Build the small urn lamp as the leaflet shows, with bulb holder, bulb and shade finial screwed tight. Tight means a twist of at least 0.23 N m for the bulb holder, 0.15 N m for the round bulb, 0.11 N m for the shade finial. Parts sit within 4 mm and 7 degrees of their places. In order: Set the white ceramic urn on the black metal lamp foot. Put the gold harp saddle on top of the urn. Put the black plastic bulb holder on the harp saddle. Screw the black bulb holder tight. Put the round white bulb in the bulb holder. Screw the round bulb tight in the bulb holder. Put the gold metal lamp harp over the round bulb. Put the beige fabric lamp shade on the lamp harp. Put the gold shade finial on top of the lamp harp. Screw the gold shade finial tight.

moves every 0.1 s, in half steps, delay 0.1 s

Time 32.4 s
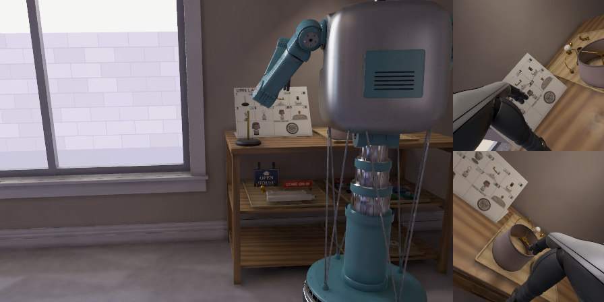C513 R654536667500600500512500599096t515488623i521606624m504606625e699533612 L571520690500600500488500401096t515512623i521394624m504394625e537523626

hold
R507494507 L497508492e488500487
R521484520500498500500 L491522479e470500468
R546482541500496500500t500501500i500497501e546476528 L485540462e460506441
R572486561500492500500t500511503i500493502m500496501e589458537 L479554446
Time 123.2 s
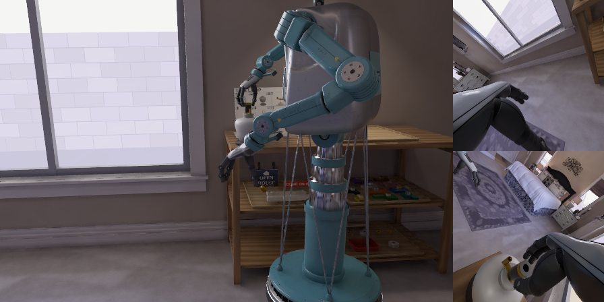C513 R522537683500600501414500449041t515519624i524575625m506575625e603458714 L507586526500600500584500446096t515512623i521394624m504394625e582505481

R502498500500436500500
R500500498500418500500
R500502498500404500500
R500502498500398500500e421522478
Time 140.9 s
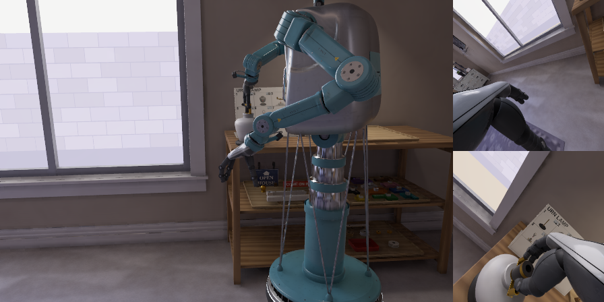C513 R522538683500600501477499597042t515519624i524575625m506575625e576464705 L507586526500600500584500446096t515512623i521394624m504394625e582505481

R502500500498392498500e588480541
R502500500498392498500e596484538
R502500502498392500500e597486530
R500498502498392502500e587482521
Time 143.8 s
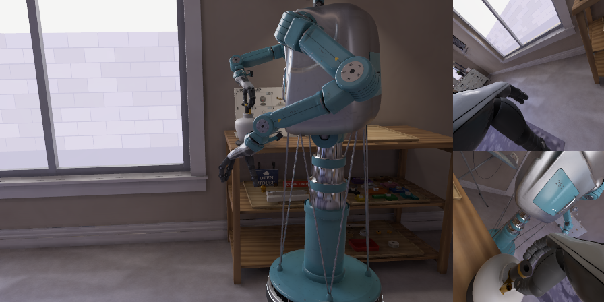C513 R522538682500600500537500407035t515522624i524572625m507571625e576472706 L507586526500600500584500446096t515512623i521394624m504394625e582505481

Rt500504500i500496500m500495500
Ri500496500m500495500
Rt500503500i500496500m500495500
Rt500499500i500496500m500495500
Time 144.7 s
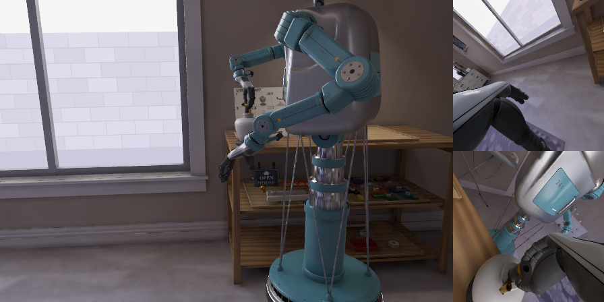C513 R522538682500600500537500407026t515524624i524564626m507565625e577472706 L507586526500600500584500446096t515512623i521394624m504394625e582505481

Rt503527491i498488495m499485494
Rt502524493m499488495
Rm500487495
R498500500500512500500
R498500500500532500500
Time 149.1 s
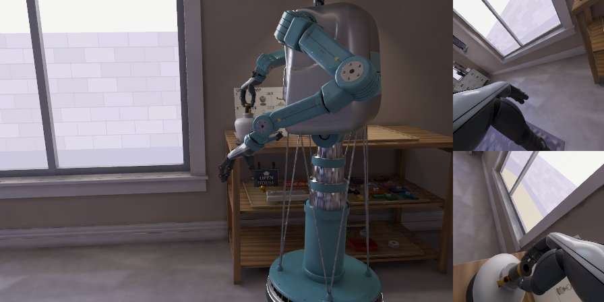C513 R522539684500600500434500575026t511524624i524565625m505564625e593475712 L507586526500600500584500446096t515512623i521394624m504394625e582505481

R500500500t503494500m501510500
Rt503497500m501506500
hold
Rt502501500
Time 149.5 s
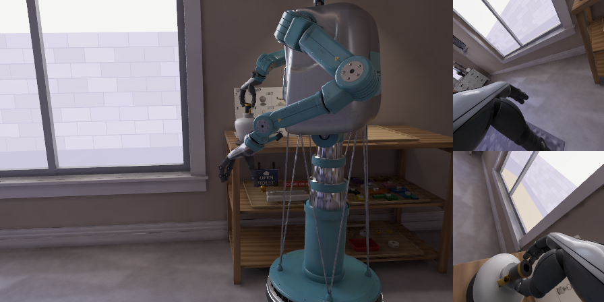C513 R522539684500600500434500575041t515518624i524575625m506574625e593475712 L507586526500600500584500446096t515512623i521394624m504394625e582505481

hold
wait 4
R500500500500494500500
R500500500500486500500
R500500500500474500500
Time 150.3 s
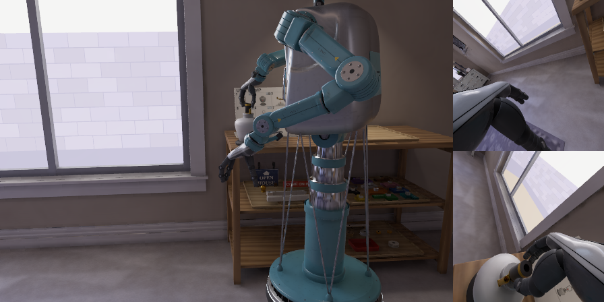C513 R522539684500600500431500572041t515519624i524575625m506574625e594475713 L507586526500600500584500446096t515512623i521394624m504394625e582505481

R502500498500464500500
R502500500500466500500
R500500500500474500500i500498500m500498500
R500500500500484500500t500504501i500495500m500495500
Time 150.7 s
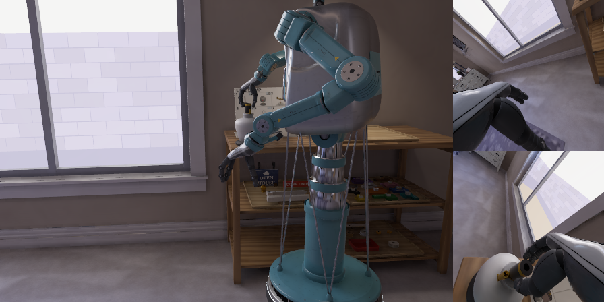C513 R522539683500600500416500555041t515519624i524575625m506574625e600474714 L507586526500600500584500446096t515512623i521394624m504394625e582505481

hold
R500500500t500504500i500495500m500495500
Rt500505500i500495500m500495500
Rt500505500i500495500m500495500
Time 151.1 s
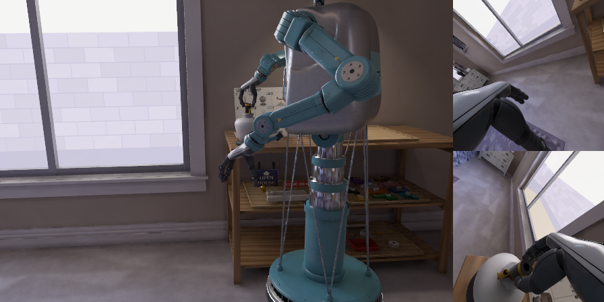C513 R522539684500600500415500552030t515523624i524568625m506568625e600474714 L507586526500600500584500446096t515512623i521394624m504394625e582505481

Rt500504500i500495500m500495500
Rt500499500i500495500m500495500
R500500500500502500500t500499500i500500499m500495500
R500502500500512500500t501512497i499495498m500496498
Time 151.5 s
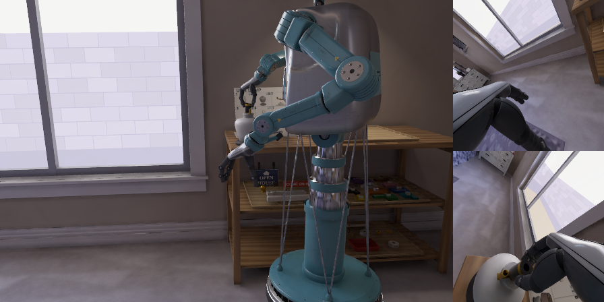C513 R522538684500600500415500553025t515524625i524565626m506563626e600474714 L507586526500600500584500446096t515512623i521394624m504394625e582505481

R502504498500528500500t502526492i498489496m500491495e475502495
R502502498500550500500t502528491i498487497m499490495e452506488
R500502500500570500500t504527491i498486496m499489495e437514482
R500502502500566500500t506529489i498484495m499486494e441516479
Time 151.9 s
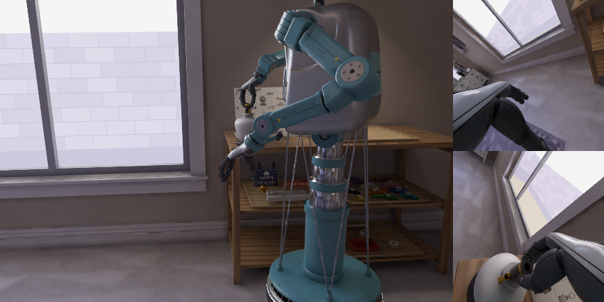C513 R522539683500600500437500578020t511528624i524564625m506563625e592475712 L507586526500600500584500446096t515512623i521394624m504394625e582505481

R500502502502550500500t510532487i497483494m500484493
R500502500502528498500t512534486m499483492
R500500500500512498500t514533486
hold
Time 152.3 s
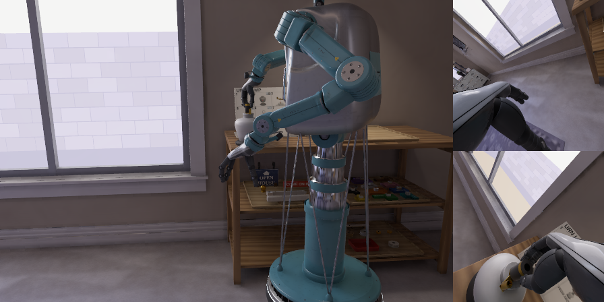C513 R522539683500600500457500590017t508530623i525563625m505562625e586477710 L507586526500600500584500446096t515512623i521394624m504394625e582505481

hold
Rt510520494i497490497m501491496
Rt502503499i500498499m500499499
Rt500499500i500501500m500501500
Rt500499500i500501500m500502500
Rt500499500i500502500m500502500
Rt501498500i500502500m500503500
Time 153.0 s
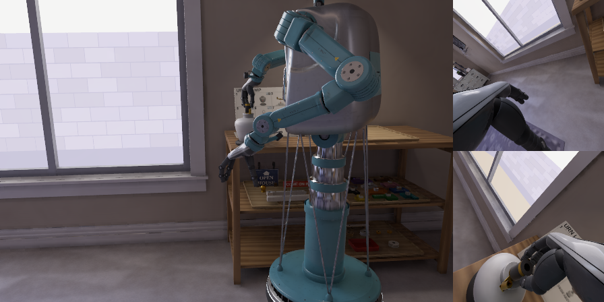C513 R522539683501600500457500590022t507527623i525565625m505564625e586477710 L507586526500600500584500446096t515512623i521394624m504394625e582505481

Rt503493500i499508500m500508500
Rt506490501i499509500m501510501
Rt506493501
Rt504497501
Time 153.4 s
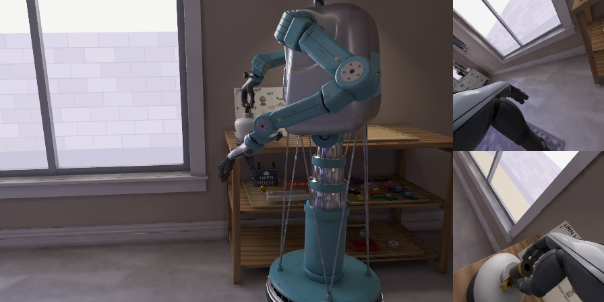C513 R522539683501600500457500590040t512519624i524574625m506573625e586477710 L507586526500600500584500446096t515512623i521394624m504394625e582505481

Rt502500500
hold
Rt501501500
Rt501500500
hold
Rm501501500
R500500500500496500500
R498498500500490502500
R500496500500480502500
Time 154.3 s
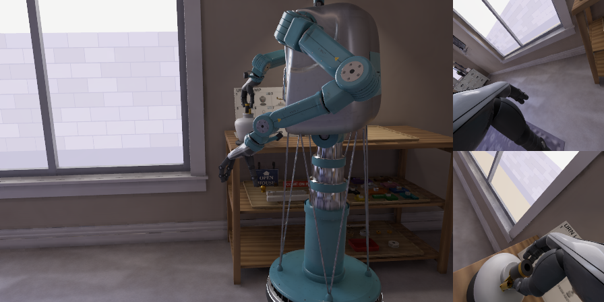C513 R522539683501600500455500590041t515519624i524575625m507575626e586477710 L507586526500600500584500446096t515512623i521394624m504394625e582505481

R500496498500468500500
R500496498500464500500
R500498500500470500500
R500500500498480500500t500504500i500496500m500495500
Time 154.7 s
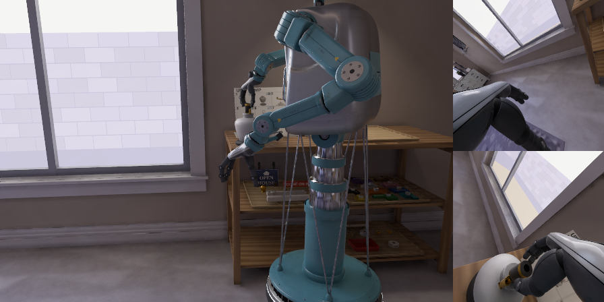C513 R522538683500600500437500578041t515519624i524575625m507575626e592475712 L507586526500600500584500446096t515512623i521394624m504394625e582505481

R500500500t500505500i500495500m500494500
R500500500500498500500m500494500
Rt500504500i500495500m500494499
Rt500503500i500495500m500494500
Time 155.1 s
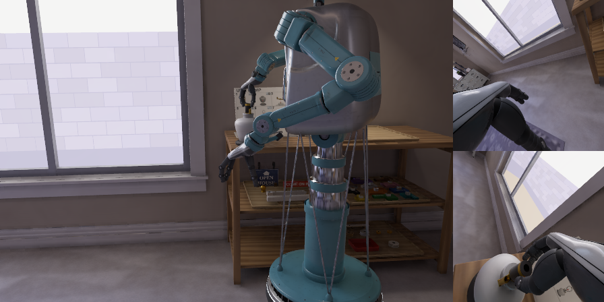C513 R522538683500600500432500574031t515523624i524570625m507569626e593475712 L507586526500600500584500446096t515512623i521394624m504394625e582505481

Rt500503500i500495500m500495500
Rt500504500i500495500m500495500
Rt500499500i500495500m500500499
R500500500500506500500t501510498i499496499m499495498
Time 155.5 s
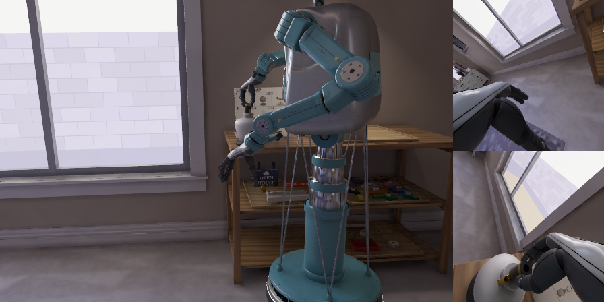C513 R522538683500600500433500574025t515525625i525564626m507564626e593475712 L507586526500600500584500446096t515512623i521394624m504394625e582505481

R502502500500518500500t502523493i498490496m499489495e481500494
R502504500500538500500t503530489i497487495m499486494e464504488
R500504500500562500500t504526491i498488496m499487495e447512479
R500502500500570500500t506528490i498487496m499485494
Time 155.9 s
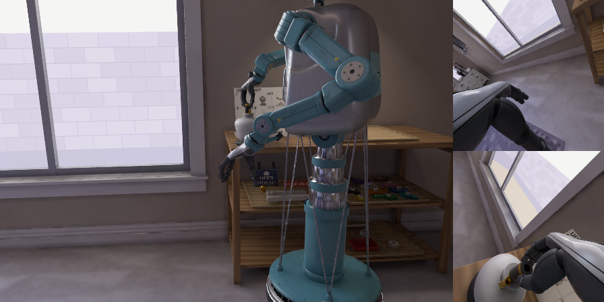C513 R522538683500600500454500589021t510528624i524563625m506564625e586476710 L507586526500600500584500446096t515512623i521394624m504394625e582505481

R502502502500560500500t509531488i497486495m499483493
R504502501500540500500t512533487i497486495m499481492e468502484
R502502500500520498500
Rt514532487
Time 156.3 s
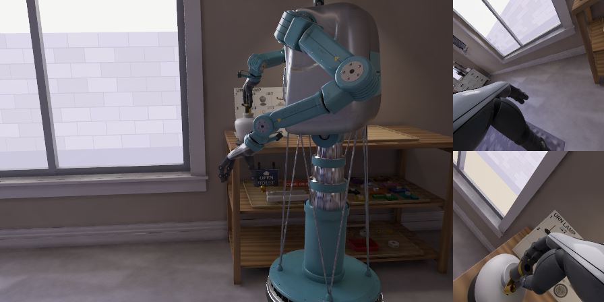C513 R522538683500600500483500599019t508529623i525562625m506563625e579478707 L506586526500600500584500446096t515512623i521394624m504394625e582505481

hold
Rt515532487i496485494m500482491
R502502502t513528490i497487496m500484493
R502502502500500500500t505512497i498495498m499493497
Rt499500500i500501500m499500500
Rt499499500m499501500
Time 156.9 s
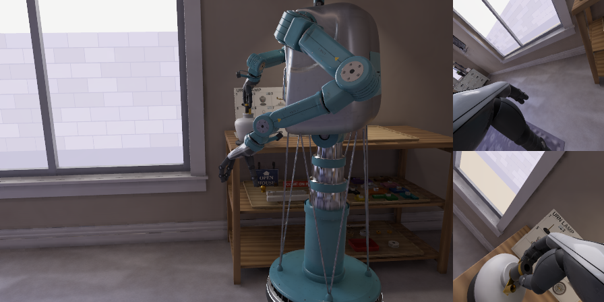C513 R522538683500600500483500599021t508528623i525563625m506564626e579478707 L507586526500600500584500446096t515512623i521394624m504394625e582505481

Rt500499500i500501500m500502500
Rt501498500i500502500m500502500
Rt501496500i500504500m500505500
Rt504490500i500511500m500510500
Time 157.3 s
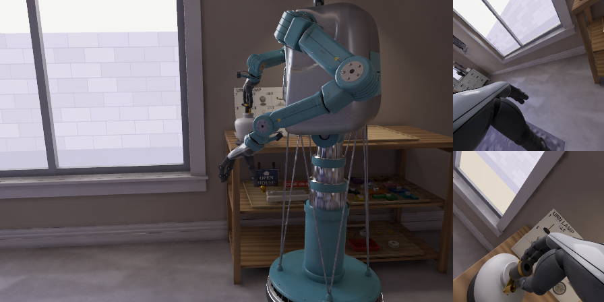C513 R522539683500600500483500599027t508525623i525566625m506567626e579478707 L507586526500600500584500446096t515512623i521394624m504394625e582505481

Rt505490501i499513500m500511500
Rt505493501i499509500
Ri499504500
Rt502499500
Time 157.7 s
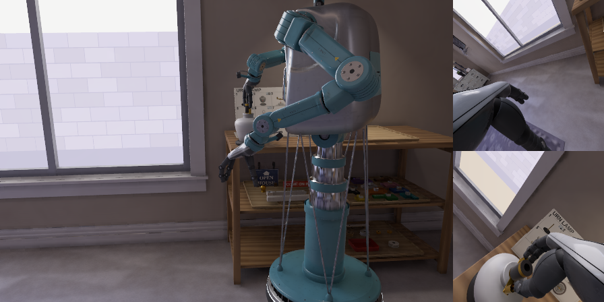C513 R522539683500600500483500599048t514515624i524578625m506578626e579478707 L507586526500600500584500446096t515512623i521394624m504394625e582505481

Ri499500500
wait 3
R500498500
R498490500
R498480500e496478501
R500464500e494454501
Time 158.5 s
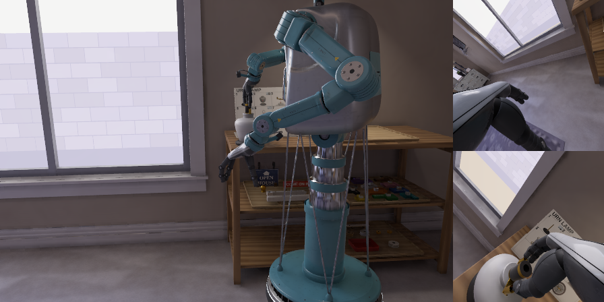C513 R522537683500600500483500599048t515515624i524578625m506578626e579476707 L507586526500600500584500446096t515512623i521394624m504394625e582505481

R500450500e494436501
R500452500e496442499
R500464500e498460498
R500480500e500478498
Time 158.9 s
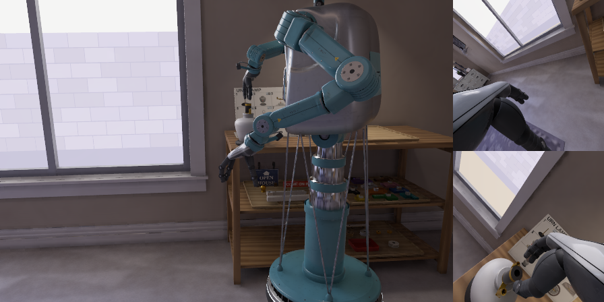C513 R522527683500600500483500599048t515515624i524578625m506578626e579465707 L507586526500600500584500446096t515512623i521394624m504394625e582505481

hold
hold
hold
R500500500
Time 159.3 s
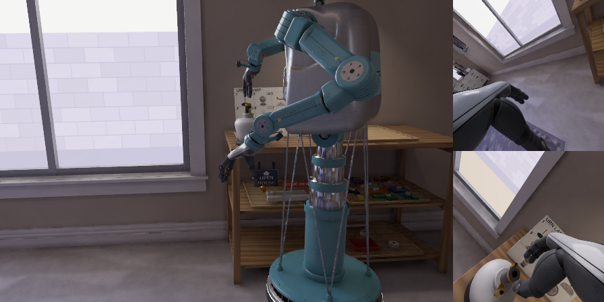C513 R522527683500600500483500599048t515515624i524578625m506578626e579464707 L507586526500600500584500446096t515512623i521394624m504394625e582505481

B500500498
B499499489
B498498475
B498498460
B498497448
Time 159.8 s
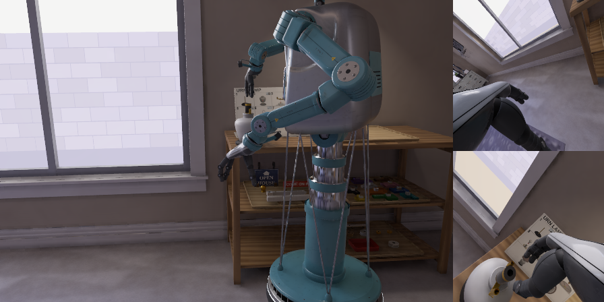C513 R528527687500600500488500599048t515515624i524578625m506578626e588464708 L505586531500600500581500442096t515512623i521394624m504394625e576505482

B497497438
B496497432
B496496429
B497496429
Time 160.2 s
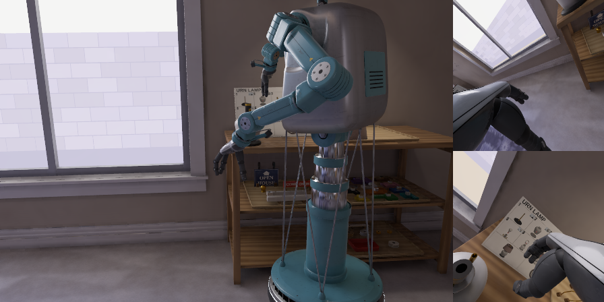C513 R552527698500600500508500600048t515515624i524578625m506578626e616464707 L499586550500600500569500428096t515512623i521394624m504394625e558505489

B497497432
B497497439
B497497449
B498498461
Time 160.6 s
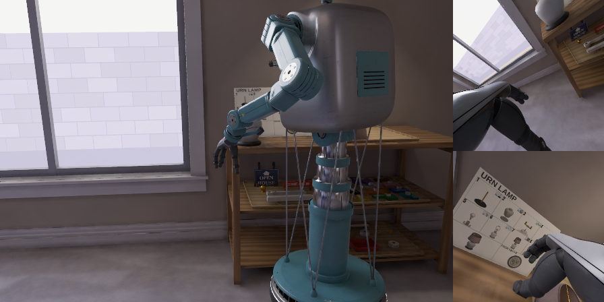C513 R578527705500600500527500596048t515515624i524578625m506578626e641464701 L496586570500600500553500415096t515512623i521394624m504394625e544505498

B499499474
B500499488
hold
hold
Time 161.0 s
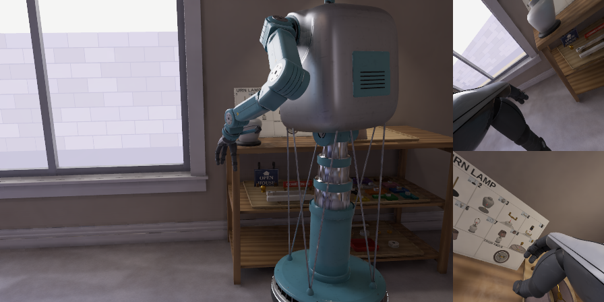C513 R587527706500600500533500594048t515515624i524578625m506578626e647464699 L496586576500600500547500412096t515512623i521394624m504394625e540505500

hold
hold
hold
R506482503
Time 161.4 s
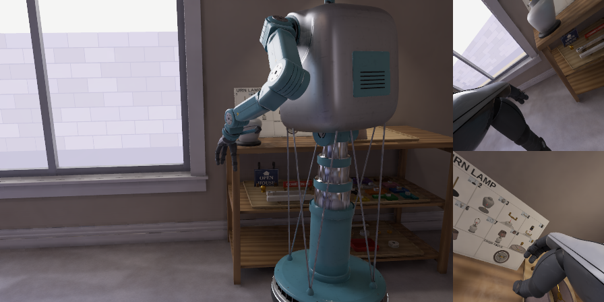C513 R586527706500600500533500594048t515515624i524578625m506578626e647464699 L496586576500600500548500412096t515512623i521394624m504394625e540505500

R520466512t501497500i500503500m501503499e524472497
R547464532500498500500e558468493
R572474555500494500500e591480486
R594492571500492500500t500497500i500503500m500504500e612496477
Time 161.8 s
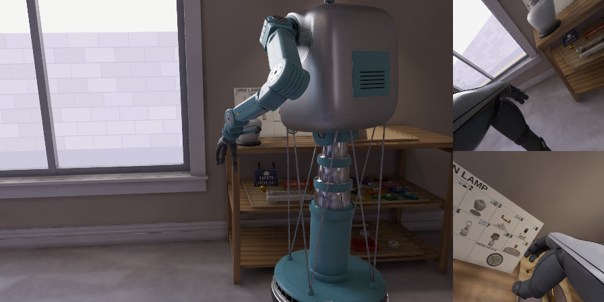C513 R595520712500600500532500595053t515513624i524581625m507581625e659459697 L496586576500600500548500412096t515512623i521394624m504394625e540505500

R603508576500492500500m500503500e615508469
R604516575500494500500t500495500i500505500m500505500e608516462
R602518574500494500500t500498500i500502500m500502500e597518457
R602526572502492500500t500494500i500506500m500505500e583520455
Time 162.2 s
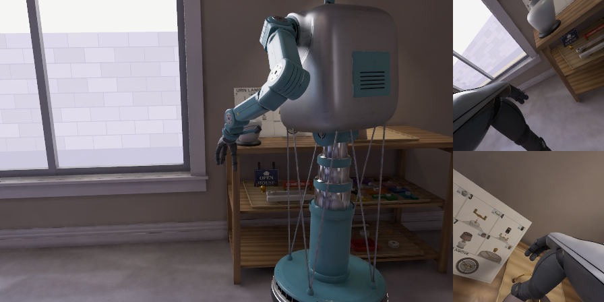C513 R617523728500600499527501596062t515509624i524585625m507585625e681461690 L496586576500600500548500412096t515512623i521394624m504394625e540505500

R600530572502492500500t500498500i500502500m500502500
R596534572502494500500t500495500i500504500m500504500
R594538573500494500500
R596544570500492500500
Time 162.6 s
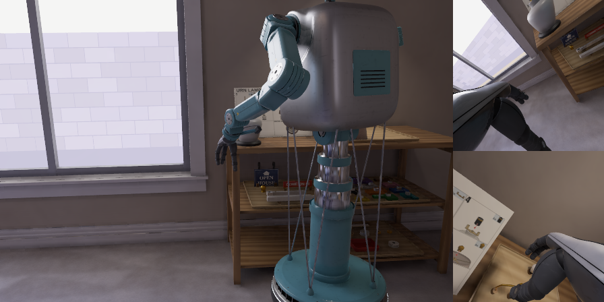C513 R637530743500600500521500598070t515504624i524589625m507589625e694465682 L496586576500600500548500412096t515512623i521394624m504394625e540505501

R598546568502492500500
R596550568502492500500
R594554569502494500500
R591562567502494502500
